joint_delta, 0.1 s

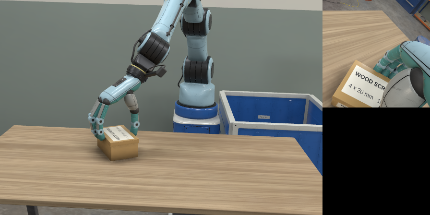R joints -77 25 26 66 -39 40 75, 502 797 798, -3 8 -100, 87 49 1, 78, tips 18 8 148, 25 104 149, 5 104 149, -14 105 145, -33 100 130. Camera 330 1950 1202, 4 -96 -27, -100 -5 3

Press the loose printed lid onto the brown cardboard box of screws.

R500497494498508508490485t501519499i500490500m500493499r500498500
